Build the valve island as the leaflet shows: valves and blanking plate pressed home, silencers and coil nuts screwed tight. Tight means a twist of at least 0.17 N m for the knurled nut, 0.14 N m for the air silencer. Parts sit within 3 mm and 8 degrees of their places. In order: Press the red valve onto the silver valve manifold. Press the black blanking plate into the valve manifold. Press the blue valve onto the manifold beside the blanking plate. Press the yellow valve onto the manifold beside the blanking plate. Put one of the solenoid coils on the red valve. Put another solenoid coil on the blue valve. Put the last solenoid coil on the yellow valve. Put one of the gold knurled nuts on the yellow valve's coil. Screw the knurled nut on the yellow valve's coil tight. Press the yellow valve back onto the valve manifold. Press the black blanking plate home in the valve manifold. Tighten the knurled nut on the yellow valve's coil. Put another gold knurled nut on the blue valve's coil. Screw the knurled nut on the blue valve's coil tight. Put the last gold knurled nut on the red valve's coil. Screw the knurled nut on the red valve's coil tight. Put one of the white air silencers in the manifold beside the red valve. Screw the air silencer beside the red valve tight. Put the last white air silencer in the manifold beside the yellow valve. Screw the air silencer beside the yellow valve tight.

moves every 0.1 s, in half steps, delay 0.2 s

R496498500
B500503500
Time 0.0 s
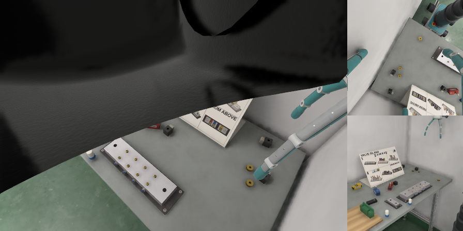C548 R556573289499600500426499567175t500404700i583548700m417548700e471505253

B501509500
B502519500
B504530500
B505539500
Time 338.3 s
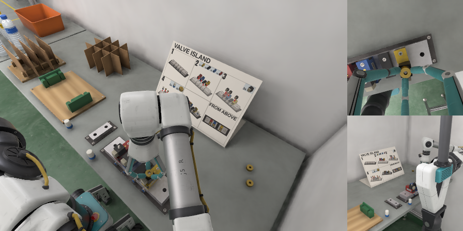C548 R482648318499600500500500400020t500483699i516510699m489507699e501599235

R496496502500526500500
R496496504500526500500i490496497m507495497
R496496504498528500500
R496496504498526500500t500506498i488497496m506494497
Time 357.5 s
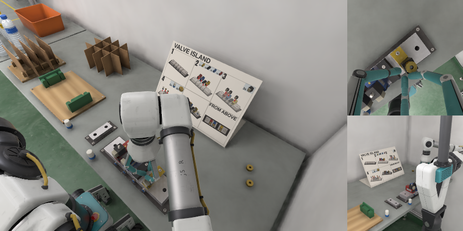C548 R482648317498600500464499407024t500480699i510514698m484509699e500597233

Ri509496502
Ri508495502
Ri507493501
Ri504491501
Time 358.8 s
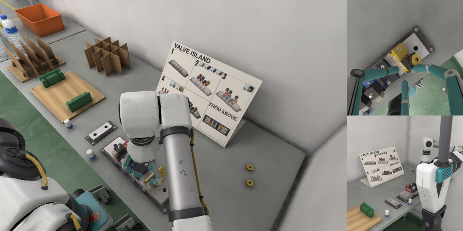C548 R482648317498600500464499407033t500479699i522513701m481510700e501598234

Ri494489498
Ri494489498
hold
Ri494488498
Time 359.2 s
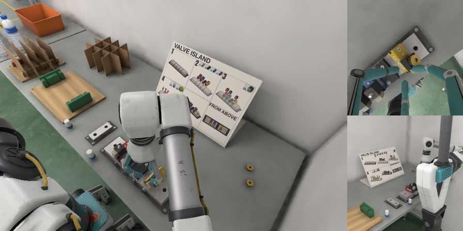C548 R482648317498600500464499407031t500479699i520512700m481510700e501598234

R493500513
hold
R491500513i494489498
R491502513
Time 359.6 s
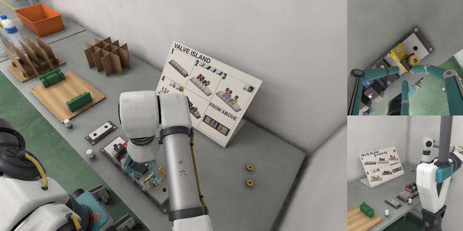C548 R482648317498600499464499407030t500479699i519511700m481510700e501599235

hold
R493502513i495489498
R493502513
R491504513
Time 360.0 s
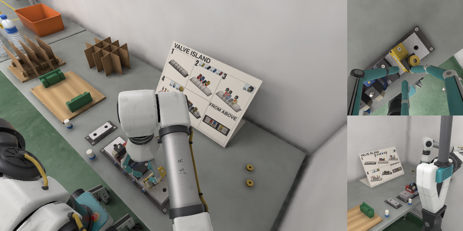C548 R482647317499600499464499407030t500479699i518511699m481510700e502601236

R491504513
hold
R493504513
R493504513
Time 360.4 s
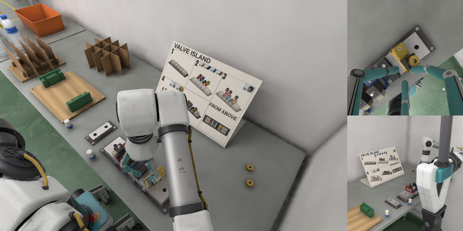C548 R481647317499600499464499407029t500479699i517510699m481510700e502602237

R491504515i497490500
Re495486488
hold
Ri497490500
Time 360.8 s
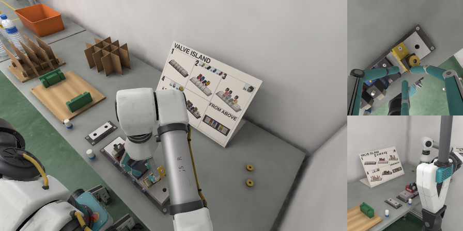C548 R481647318499600499464499407029t500479699i518510699m481510700e503604239

hold
hold
Ri498490499
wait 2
R493506511i498491500
hold
Ri499491500
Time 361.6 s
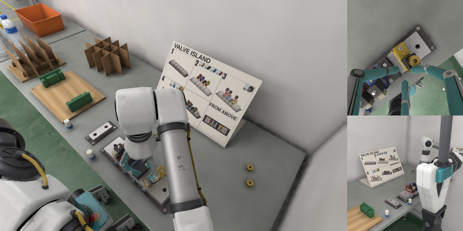C548 R480647318499600499464499407029t500479699i518510699m481510700e503604239

R493506511
R491506513e495480484
hold
R491504513e492474481
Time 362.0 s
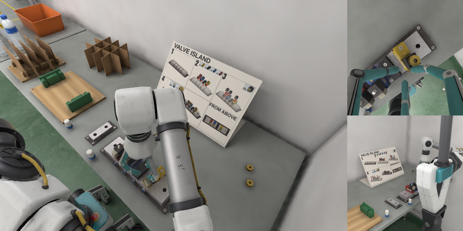C548 R480647318499600499464499407030t500479699i519511699m481510700e503604240

hold
R493504511
hold
R495504511
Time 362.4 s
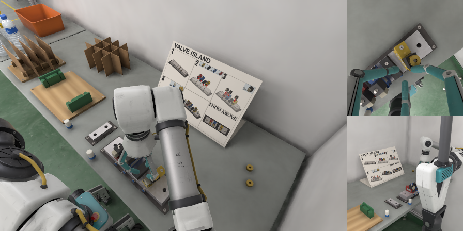C548 R479647319499600499464499407029t500479699i518510699m481510700e504603240

R493504511
R493504511
R493504511i502494501
Ri504495502
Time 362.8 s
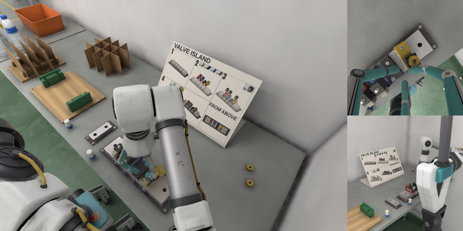C548 R479646320499600500464499407026t500479699i514508698m481510700e504604241

R495504509i506496502
R495504507i507497502
Ri507497502
Ri508498502
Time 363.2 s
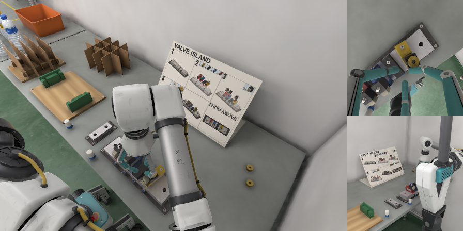C548 R478646320499600500464499407026t500479699i514508698m481510700e505605242

Ri508498503
Ri508498503
Ri508498503
Ri508498502
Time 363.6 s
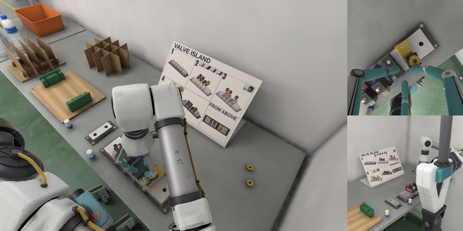C548 R478646320498600500464499407028t500479699i516509699m481510700e505605242

Ri509498502
hold
hold
hold
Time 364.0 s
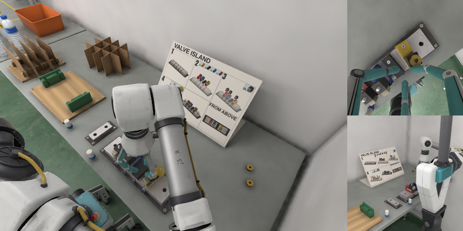C548 R478646320498600500464499407030t500479699i519511699m481510700e505605242

hold
hold
R495504507i505497502e494480480
R493504507i504497502
R491504509e495480484
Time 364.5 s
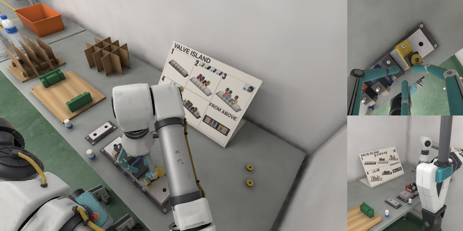C548 R478646320498600500464499407031t500479699i520511699m481510700e505605242

R491504509i503496502
R489504509
R489506509
R489506509i502496501
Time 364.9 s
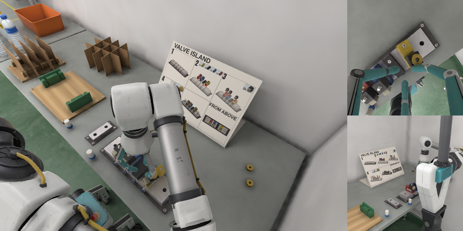C548 R478646321499600500464499407031t500479699i521511700m481510700e505604243

R489506511
R489506509i502497501e499488490
R491504509
R493504507
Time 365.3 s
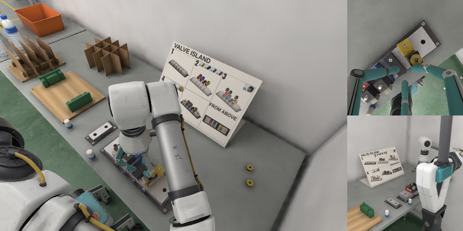C548 R476646322499600500464499407030t500479699i519510700m481510700e506606246

hold
Ri505499501
hold
hold
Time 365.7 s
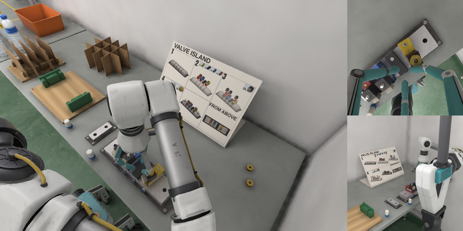C548 R475646322498600500464499407029t500479699i517509700m481510700e507605246

Rt500495500i503499501m496503500
hold
Rt500495500m496503500
Rt500494500m496502500
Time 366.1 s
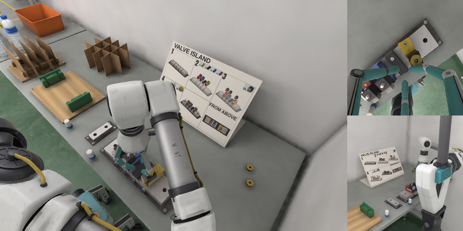C548 R475647323498600500464499407033t500476699i518510699m479512700e507605246

Rt500494501m496502500
Rt500494500
Rt500494500
Rt500495500
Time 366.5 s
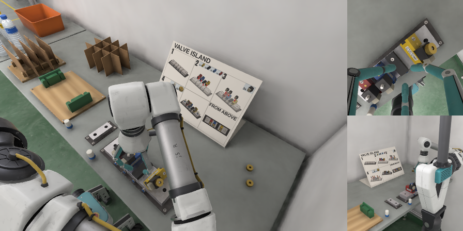C548 R476647323498600500464500407043t500469700i520508700m474515700e507605245

hold
Rt500498500
hold
hold
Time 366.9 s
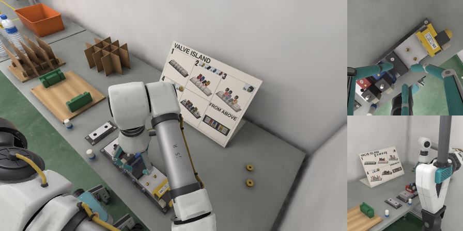C548 R476647323498600500464500407047t500463700i520508700m473515700e507605245

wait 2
R494496503
hold
R492498505e495488490
R492498505
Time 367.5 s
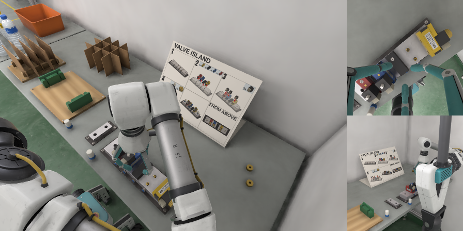C548 R475647323498600500464500407048t500462700i520508700m473515700e507605246

R490498505e497482490
R490498505
R492498505
R492498505
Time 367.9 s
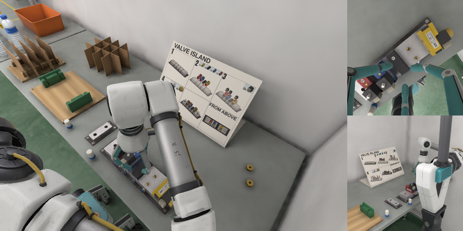C548 R474647323498600500464500407048t500462700i520508700m473515700e507604247

R490500505
R490498505
hold
hold
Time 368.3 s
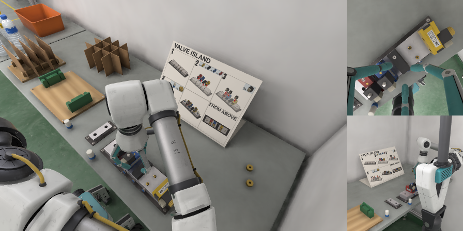C548 R474647324498600500464500407048t500462700i520508700m473515700e508605248

R494498501
hold
hold
hold
R504496496500492498500t500504500i509509499m497502500
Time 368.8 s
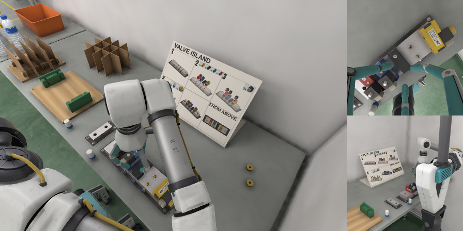C548 R473647324498600500464500407048t500462700i520508700m473515700e508605249

R511492489500484498500t500498500i514511499m492505500
R520490480500474498500t500492500i517512500m488507500
R526490474500466498500t500486500i516510500m486508500
R532492471500460498500t500484500i515509500m485508500
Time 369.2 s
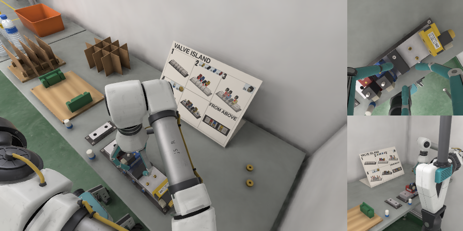C548 R475647323499600500472500404066t500460700i534519700m466520700e507603245

R532492471500458498500t500483500i515509500m485509500
R530494471500458498500t500483500i515509500m485509500
R530496473500458498500t500488500i511506500m489506500
R530496473500458498500m494503499
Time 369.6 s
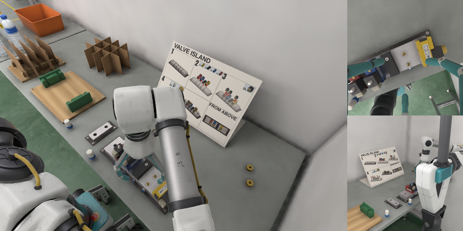C548 R481646317500600500497500400112t500437700i554531700m446531700e501594234

R532498475500458498500
R530500475500460500500
R530504475500460500500
R528506473500458500500
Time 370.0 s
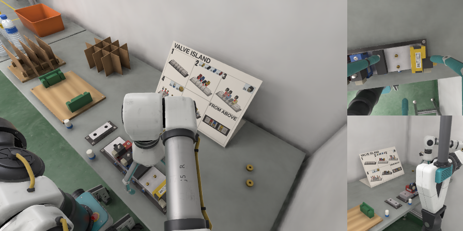C548 R487646312500600500523499403124t500431700i559534700m441534699e494584225

R526508474500458500500
R526510476500458500500
R526514476502458500500
R526516478502458498500
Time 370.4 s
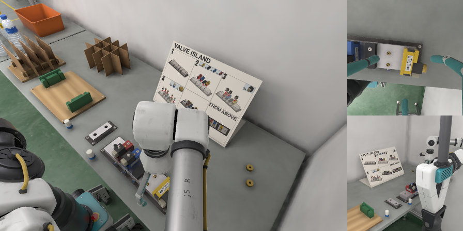C548 R493648308500600499547499412124t500431700i559534700m441534699e487575219

R524516476500460498500
R518514480500466498500
R515512485500474500500
R505506491500484500500
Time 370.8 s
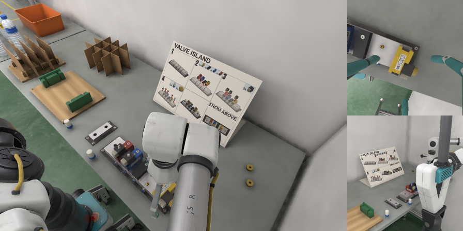C548 R497651303501600500567500426124t500431700i559534700m441534699e482571216

hold
hold
hold
R498498500
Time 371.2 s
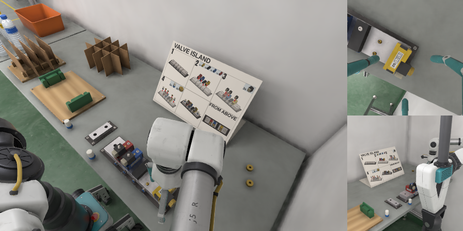C548 R499652302500600500572500431124t500431700i559534700m441534699e481570215

R498502500
R500506498
R500510498
R500512498500502500500
R500512498
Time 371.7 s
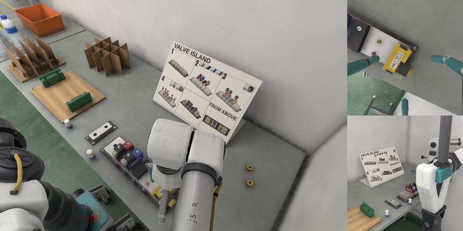C548 R499653302500600500572500431124t500431700i559534700m441534699e481570215

R500512500
R498510500
R496512500
R496512498500502500500
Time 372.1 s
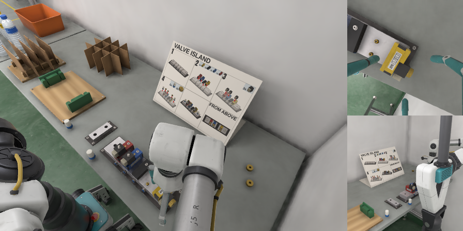C548 R499656302500600500571500430124t500431700i559534700m441534699e481570215

R496512498
R498510500
R498510500
R498512500
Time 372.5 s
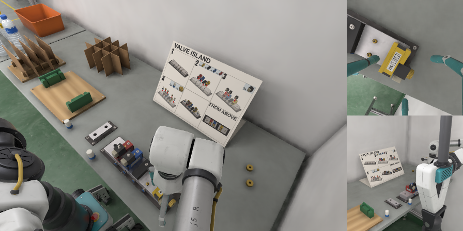C548 R499658301500600500571500429124t500431700i559534700m441534699e482570215

R498512500
R498510502
R498506502
hold
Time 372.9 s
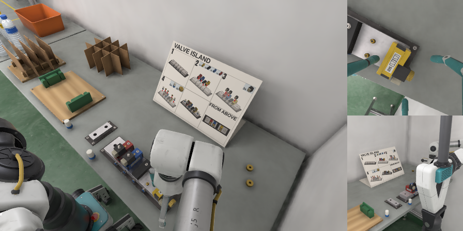C548 R499661301500600500571500429124t500431700i559534700m441534699e482570216

R498500500
hold
hold
hold
hold
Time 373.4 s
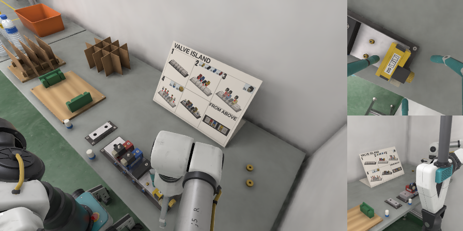C548 R500662301500600500571500429124t500431700i559534700m441534699e482570216

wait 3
Ri495497501m505497501
hold
Ri495497501m505497501
Ri495497500m505497500
Ri495497500m505497500
Ri495497500m505497500
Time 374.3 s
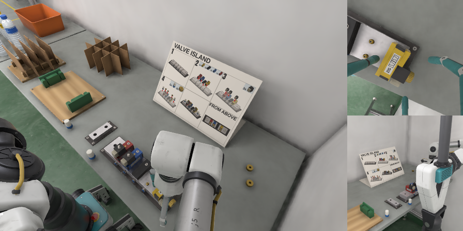C548 R500662301500600500571500429115t500431700i553530701m447531700e482570216

Ri495497500m505497500
Ri495497500m505497500
Ri495497500m505497500
Ri495497500m505497500
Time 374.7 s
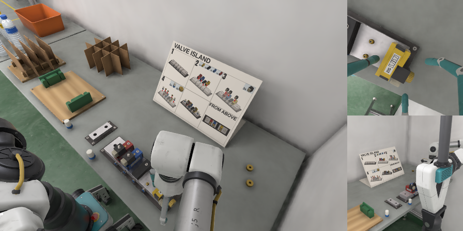C548 R500662301500600500571500429105t500431700i547527701m453527700e482570216

Ri495497500m505497500
Ri495497500m505497500
Ri495497500m504498500
Ri495497500m504498500
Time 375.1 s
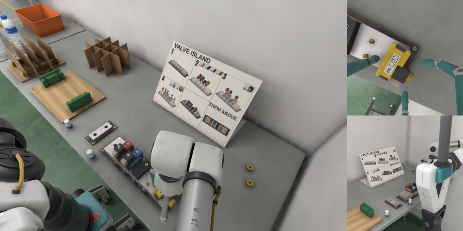C548 R500662301500600500571500429095t500431700i540523701m459523700e482570216

Ri495497500m504498500
Ri495497499
Ri495498499m503498500
Ri496498500m503498500
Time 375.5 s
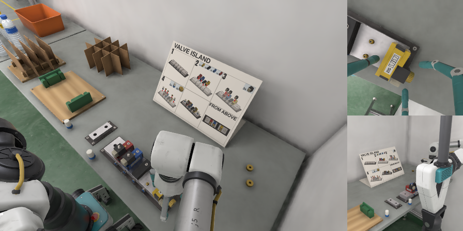C548 R500662301500600500571500429087t500431700i534519701m464521700e482570216

Rm503498500
Ri497498500m503498500
Ri497498500m503498500
Ri497498500m503498500
Ri497498500m503498500
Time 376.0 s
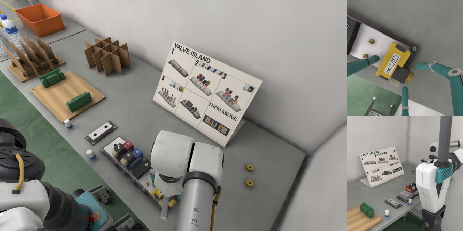C548 R500662301500600500571500429078t500431700i528516700m469518700e482570216

Ri497498500m503498500
Ri497498500m503499500
Ri497498500m503499500
Ri497498500m503498500
Ri497498500m503498500
Ri497498500m503498500
Ri497498500m503498500
Ri497498500m503498500
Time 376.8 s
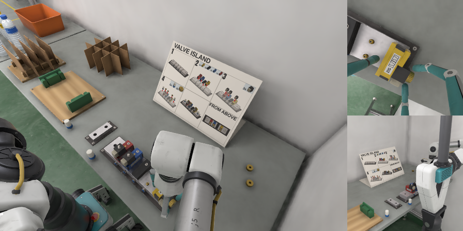C548 R500662301500600500571500429068t500431700i521512700m476514700e482570216

Ri496498500m503498500
Rm503498500
Ri496498499m503498500
Ri495498499m503498500
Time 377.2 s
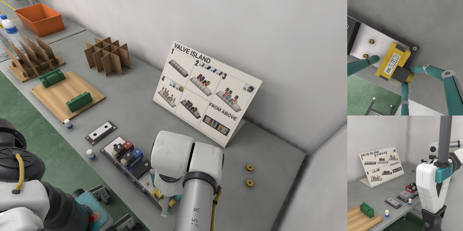C548 R500662301500600500571500429062t500431700i517510701m479512700e482570216

Rm504498500
Ri495498498m504499499
Ri495498499m506499499
hold
Ri495498499m506500499
hold
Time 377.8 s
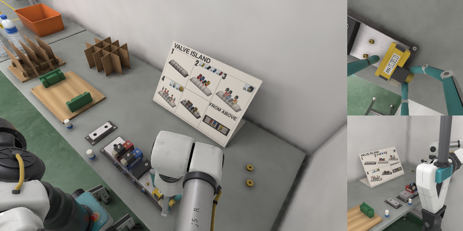C548 R500662301500600500571500429059t500431700i516509700m482510701e482570216

hold
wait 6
R498494500
R498492500
R496490502
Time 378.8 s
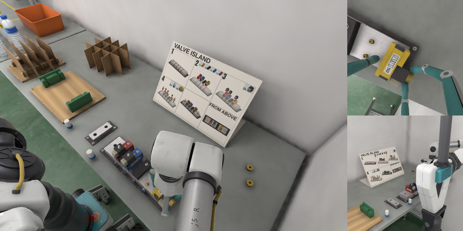C548 R500662301500600500571500429059t500431700i516509700m482510701e482570216

R496488502
R494486505
R494484505
R492482505
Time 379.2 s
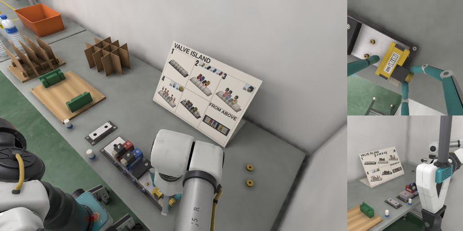C548 R500660302500600500571500429059t500431700i516508700m482510701e482570216

R490482505
R491482507
R491482507
R498498500
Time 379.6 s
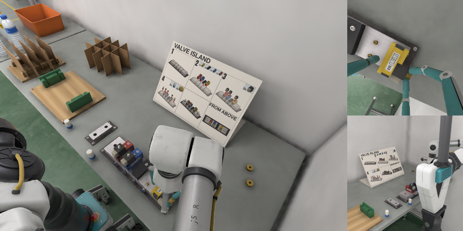C548 R499657303500600500571500429054t500431700i512508699m487510700e482570216

Rm501500500
Ri499500500
hold
hold
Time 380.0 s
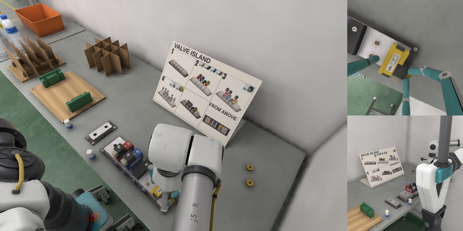C548 R499657303500600500571500429053t500431700i511507699m488510700e482570216

Ri502501500m497499500
hold
Ri502501499m497499499
Rm497499499
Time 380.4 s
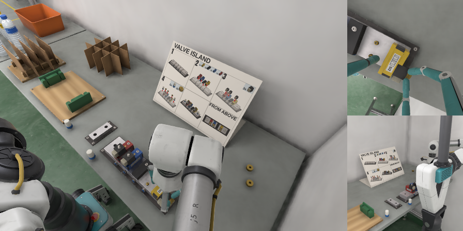C548 R499657302500600500571500429053t500431700i511507699m486510700e482570216

hold
Ri502502500m497501500
Ri503502501m497502501
Ri503502501m497503501
Ri504502501m497502501
